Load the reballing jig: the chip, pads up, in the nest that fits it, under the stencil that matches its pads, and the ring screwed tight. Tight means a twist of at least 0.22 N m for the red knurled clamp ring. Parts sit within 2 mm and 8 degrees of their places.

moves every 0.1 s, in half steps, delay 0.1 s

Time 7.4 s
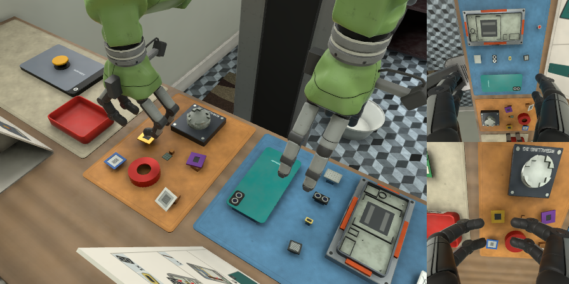C548 R472610363500600500588500452040t518472631i518528630m482528630r482472630e493565435 L544587332500600500440500420126t518574647i518426647m482426647r482574647e580551395

R508510511
R508512513
R506512513
R506510513
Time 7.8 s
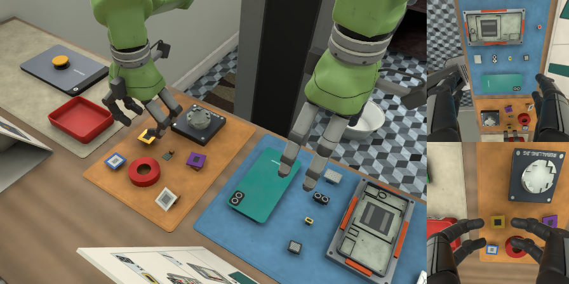C548 R474612365500600500588500452040t518472631i518528630m482528630r482472630e494566438 L544587332500600500440500420126t518574647i518426647m482426647r482574647e580551395

R508510513
R508512513
R508512513
R504514511
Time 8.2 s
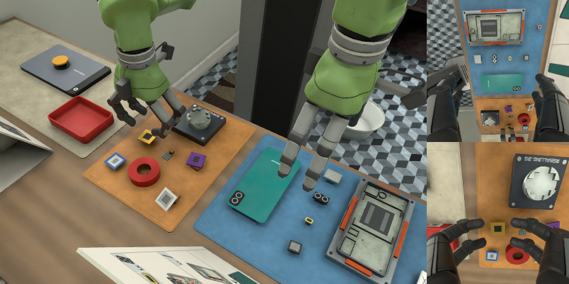C548 R475615368500600500588500452040t518472631i518528630m482528630r482472630e495568441 L544587332500600500440500420126t518574647i518426647m482426647r482574647e580551395

R503516505
R502518502
R500518502
R500514502
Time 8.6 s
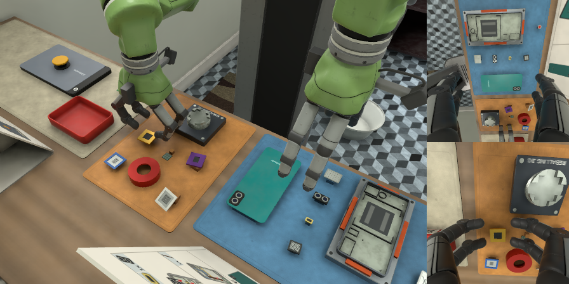C548 R476618369500600500588500452040t518472631i518528630m482528630r482472630e495569442 L544587332500600500440500420126t518574647i518426647m482426647r482574647e580551395

R502512502
R502508502
R500506502
hold
